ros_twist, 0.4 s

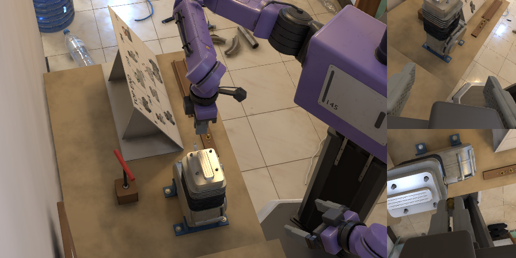R 357 -288 355, 0 -1 -100, -59 -80 1, 9. L 395 63 365, -10 -80 -59, -99 13 0, 94. Base. Camera 1100 268 1592, -47 -37 -80, -66 75 5

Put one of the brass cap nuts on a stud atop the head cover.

right_twist: {linear: {x: 0.048, y: 0.155, z: -0.048}, angular: {x: 0.01, y: 0.00, z: 0.08}}
right_gripper: {position: 0.008}
left_twist: {linear: {x: 0.000, y: 0.000, z: 0.000}, angular: {x: 0.00, y: 0.00, z: 0.00}}
left_gripper: {position: 0.094}
cmd_vel: {linear: {x: 0.000, y: 0.000}, angular: {z: 0.000}}
